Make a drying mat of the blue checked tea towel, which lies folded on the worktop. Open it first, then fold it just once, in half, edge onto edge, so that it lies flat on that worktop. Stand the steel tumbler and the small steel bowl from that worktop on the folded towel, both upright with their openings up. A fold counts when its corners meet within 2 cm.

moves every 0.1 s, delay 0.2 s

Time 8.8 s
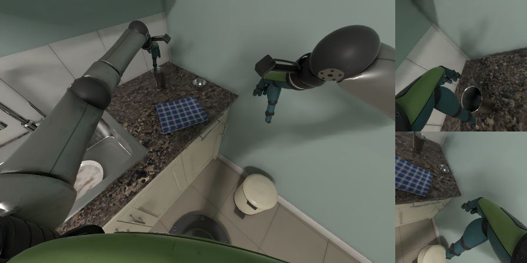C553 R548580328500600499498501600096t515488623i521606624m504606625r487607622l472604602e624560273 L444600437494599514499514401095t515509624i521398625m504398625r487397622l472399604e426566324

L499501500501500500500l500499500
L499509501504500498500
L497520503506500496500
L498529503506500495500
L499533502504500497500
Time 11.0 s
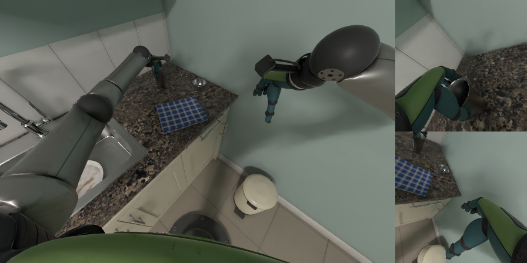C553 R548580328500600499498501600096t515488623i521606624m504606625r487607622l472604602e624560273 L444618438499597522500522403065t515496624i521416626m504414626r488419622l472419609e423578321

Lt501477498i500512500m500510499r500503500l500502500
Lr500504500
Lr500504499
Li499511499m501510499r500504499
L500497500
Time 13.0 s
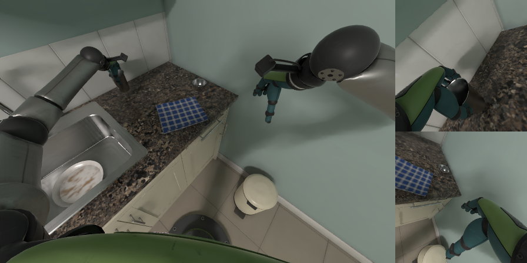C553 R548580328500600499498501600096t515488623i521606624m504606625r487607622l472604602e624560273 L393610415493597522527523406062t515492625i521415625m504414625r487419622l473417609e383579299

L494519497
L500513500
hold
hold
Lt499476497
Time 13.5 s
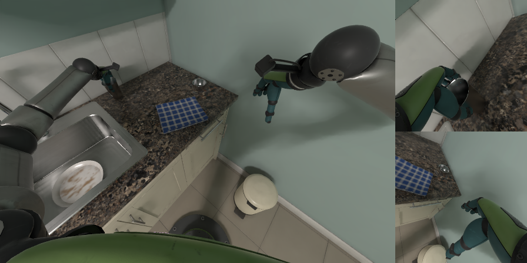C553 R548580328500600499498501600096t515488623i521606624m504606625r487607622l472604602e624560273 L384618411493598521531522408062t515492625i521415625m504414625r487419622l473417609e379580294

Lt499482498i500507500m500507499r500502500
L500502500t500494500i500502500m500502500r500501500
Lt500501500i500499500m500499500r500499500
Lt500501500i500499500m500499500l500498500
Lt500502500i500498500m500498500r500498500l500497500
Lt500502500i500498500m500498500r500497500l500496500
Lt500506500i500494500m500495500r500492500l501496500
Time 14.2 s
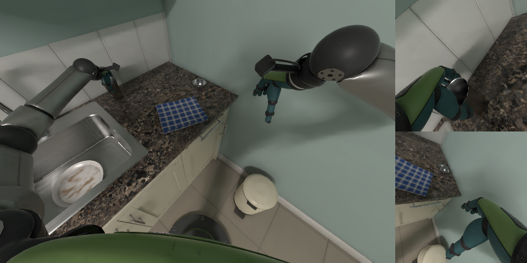C553 R548580328500600499498501600096t515488623i521606624m504606625r487607622l472604602e624560273 L384618411493598521531522408066t516494624i521414625m504412625r487418622l473416609e379581294

Lt500510500i500489500m500490500r500485500l500490497
Lt500511500i500489500m500489500r500486500l500490496
Lr500490500l499490496
hold
Ll500497499
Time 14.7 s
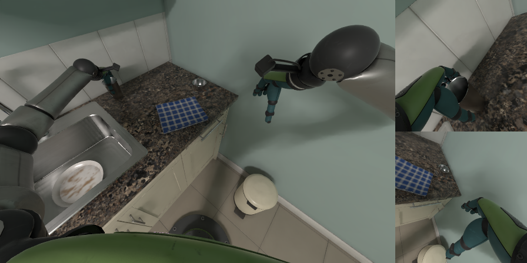C553 R548580328500600499498501600096t515488623i521606624m504606625r487607622l472604602e624560273 L384618411493598521531522408089t515505625i521401625m504401626r487402622l473405606e379581294

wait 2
L500482500t500505499i500495499m500494500r500493500l500496498
L500463500i500494499l500495497
L503451501
L510452502500502501500
L526467504500505501500
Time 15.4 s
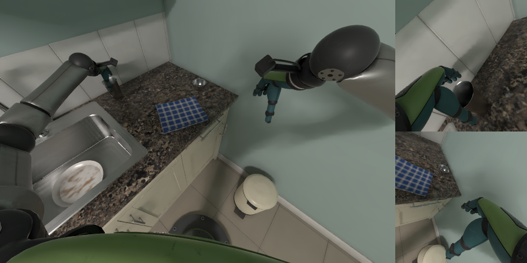C553 R548580328500600499498501600096t515488623i521606624m504606625r487607622l472604602e624560273 L384613411493598521531522408096t515510624i521397625m504397626r487396622l472398604e379578294

L541483506501508502500e509495511
L550498508500510503500
L552506509500511502500
L551511509500511502500
L551511508501511502500
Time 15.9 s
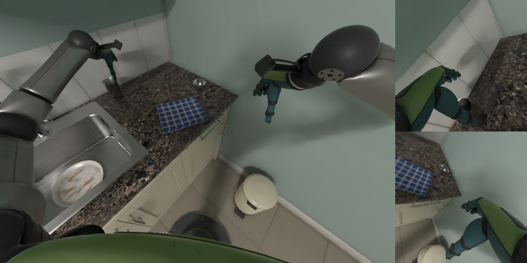C553 R548580328500600499498501600096t515488623i521606624m504606625r487607622l472604602e624560273 L400596414492597522520523405096t515512623i521394624m504394626r487393622l473397603e383574300

L552511508501511503500
L551511508500511503500e521504514
L551510509500511502500e522502515
L551510509500511502500
L551510508500511502500
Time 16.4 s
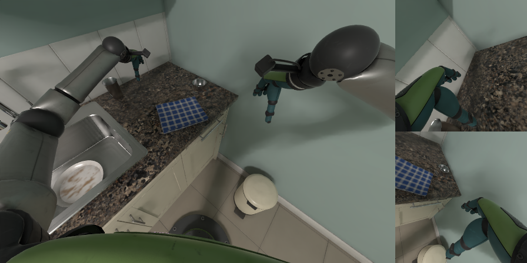C553 R548580328500600499498501600096t515488623i521606624m504606625r487607622l472604602e624560273 L428602418493597524499524403096t515512623i521394624m504394626r487393622l473397603e393578308

L553510508501511502500
L551510508501511502500
L551510508501511503500
L550510508500510503500
L552510509500511502500e536497513
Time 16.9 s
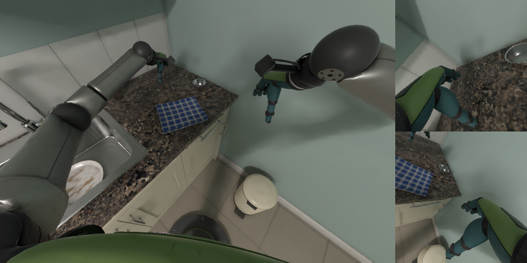C553 R548580328500600499498501600096t515488623i521606624m504606625r487607622l472604602e624560273 L457607422494596526478524406096t515512623i521394624m504394626r487393622l473397603e409580316

L551510509501511502500e537495511
L550510508501510502500
L547509507501510502500
L543508507501509502500
L538507506500508502500
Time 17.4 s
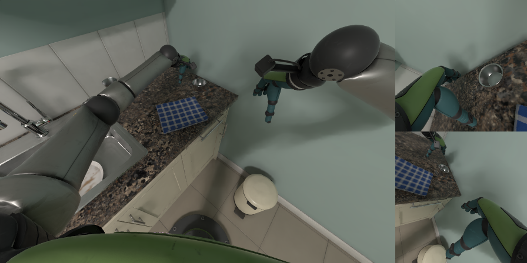C553 R548580328500600499498501600096t515488623i521606624m504606625r487607622l472604602e624560273 L484613427495596528459523412096t515512623i521394624m504394626r487393622l473397603e429579322

L535506505500507501500
L521504503501504501500
hold
hold
L500500500
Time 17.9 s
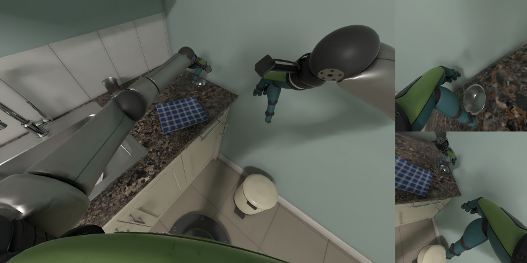C553 R548580328500600499498501600096t515488623i521606624m504606625r487607622l472604602e623560273 L503617429496596529446522419096t515512623i521394624m504394626r487393622l473397603e448576324

L501500500500500499500
L500503501498496497500
L499507502497492494500
L500509503496490493500
L499511503495488492500
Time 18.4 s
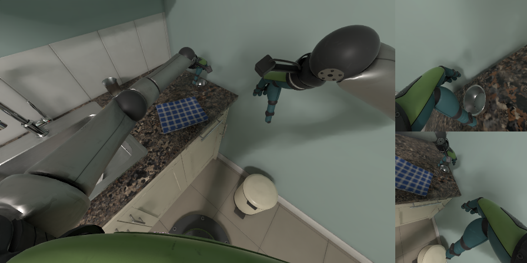C553 R548580328500600499498501600096t515488623i521606624m504606625r487607622l472604602e624560273 L503617430497596528448522417096t515512623i521394624m504394626r487393622l473397603e449576324

L499514502496488492500
L500520501497490494500
L499524501498494496500
L501523501
L500515500
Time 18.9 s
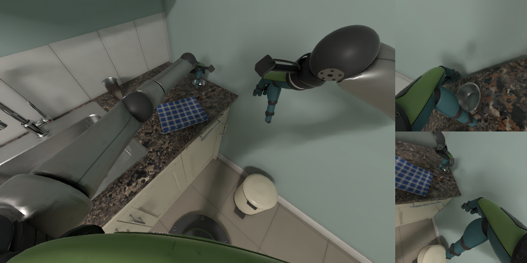C553 R548580328500600499498501600096t515488623i521606624m504606625r487607622l472604602e624560273 L503625431505598521469521407096t515512623i521394624m504394626r487393622l473397603e455577323

hold
hold
hold
Lt500493501i500503501m500503500r500503500l499503502
Lt500488501i500508501m500508499r500509500l500507504
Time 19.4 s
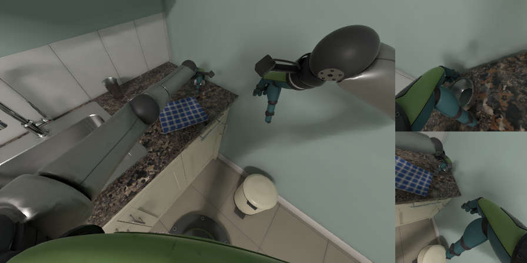C553 R548580328500600499498501600096t515488623i521606624m504606625r487607622l472604602e624560273 L504631431506598520471521407096t515512623i521394624m504394626r487393622l473397603e458578322

Lt500485501i500511501m500511500r500511500l500510505
Lt499487500i500513500m500512500r500511500l500510504
Lt499488500i500512500m500513500r500511500l500509503
Lt500497500i500507500m500512500r500511500l500508501
Lt501492500i499501500m500498500r500504500l500499500
Lt501483500i499503501m500497500
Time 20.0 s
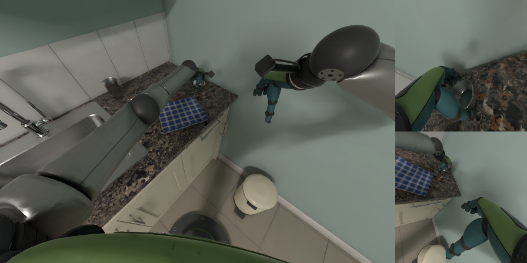C553 R548580328500600499498501600096t515488623i521606624m504606625r487607622l472604602e624560273 L504631431506598520471521407073t515496624i521408625m504408625r487408622l472410609e458578322

Lt501473498i499506501m501498500
Lt500477498i500510501m501505500r501502500
Li500514500m500509499l500502501
hold
hold
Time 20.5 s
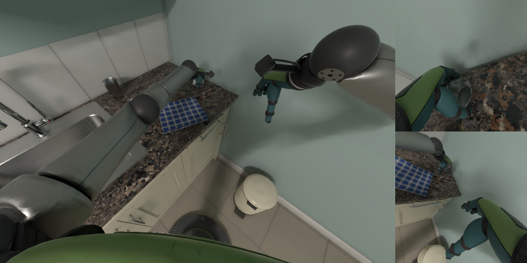C553 R548580328500600499498501600096t515488623i521606624m504606625r487607622l472604602e624560273 L504631431506598520471521407068t516490625i521408625m504407625r487410622l472409609e458578322

Lt500478497i499511500r500503500
hold
L499497500
L494484500
L486473500500498500500
L469479500500495500500
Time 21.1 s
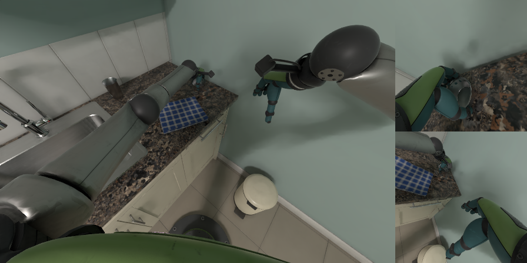C553 R548580328500600499498501600096t515488623i521606624m504606625r487607622l472604602e624560273 L504631431506598520471521407067t515491624i521410625m503408625r487411622l472411609e458578322

L454493500499493500500e456505501
L446500500499492500500
L445500500500493500500
L446500500500493500500
L446500500500492500500
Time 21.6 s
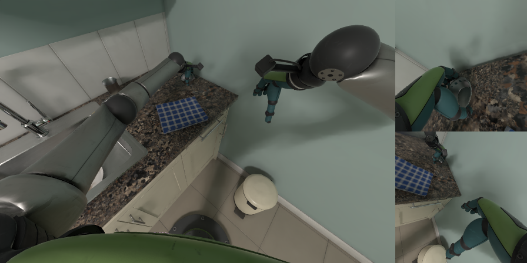C553 R548580328500600499498501600096t515488623i521606624m504606625r487607622l472604602e624560273 L485623431504598520480521404067t515491624i521410625m503408625r487411622l472411609e437580323

L446500500500492500500
L445500500499492500500e470499493
L445500500499492500500e473497493
L446500500500492500500e475498492
L445500500500492500500
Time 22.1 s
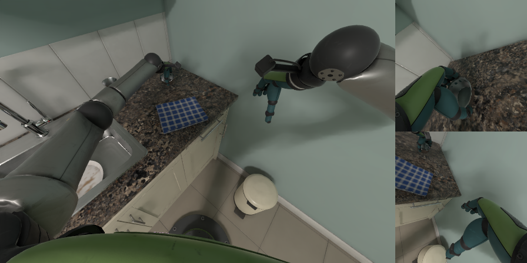C553 R548580328500600499498501600096t515488623i521606624m504606625r487607622l472604602e624560273 L458623431501598521493521403067t515491624i521410625m503408625r487411622l472411609e419582319

L444500501500492500500
L445500501500492500500
L446501500500492500500
L449505500500492500500
L456511500500493500500
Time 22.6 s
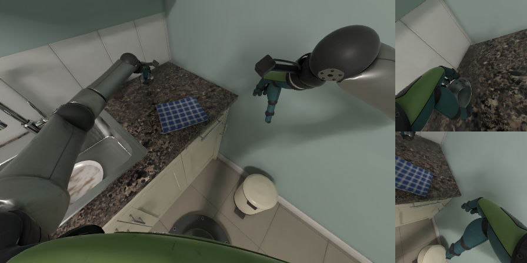C553 R548580328500600499498501600096t515488623i521606624m504606625r487607622l472604602e624560273 L425623432498598520509520403067t515491624i521410625m503408625r487411622l472411609e408581315

L474518500
L492521500
L500515500
hold
hold
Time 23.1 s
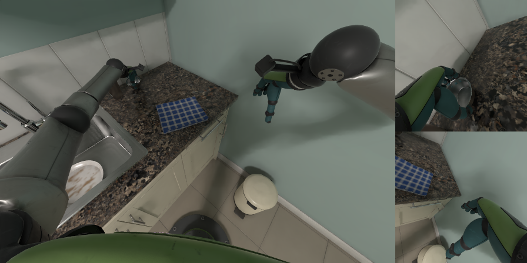C553 R548580328500600499498501600096t515488623i521606624m504606625r487607622l472604602e624560273 L407630432497598520518520404067t515491624i521410625m503408625r487411622l472411609e406582314

hold
Lt500483499i500508501m501505501
L500500500t500494500i500503500m500502500r500501500
Lt500501500i500499500m500499500r500499500l500499500
Lt500501500r500498500
Lt500501500i500498500m500498500r500497500l500498499
Lt500501500i500498500m500497500r500497500l500497499
Lt500506500i500494500m500494500r500494500l500494498
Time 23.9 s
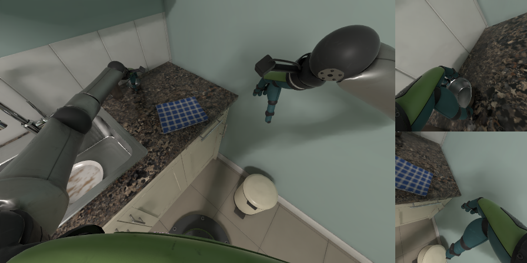C553 R548580328500600499498501600096t515488623i521606624m504606625r487607622l472604602e624560273 L407632432496598520518520404070t515494624i521409625m503407625r487410622l472411609e406583314

Lt500514500i500490500m500490500r500490500l500490496
Lt500516499i499491500m500489500r501490500l500488494
Lr501491500l500492496
Li500497500l499494497
Lm501501500l499496498
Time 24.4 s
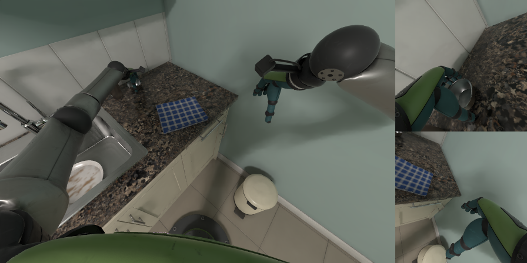C553 R548580328500600499498501600096t515488623i521606624m504606625r487607622l472604602e624560273 L407631432496598520518520404094t515507625i521398625m503397625r487400622l472402606e406583314

hold
hold
L500486500
L500471500e491488499
L500465500e490485500
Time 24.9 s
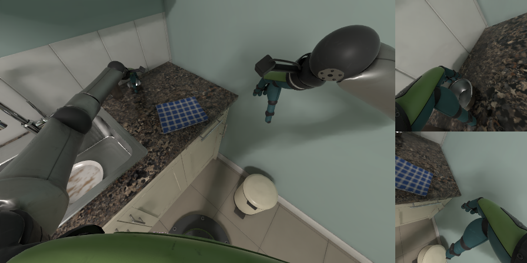C553 R548580328500600499498501600096t515488623i521606624m504606625r487607622l472604602e624560273 L407631432496598520518520404096t515511623i521397625m504395625r488394622l472397603e406583314

L500469500
L500481500
L500493500
hold
hold
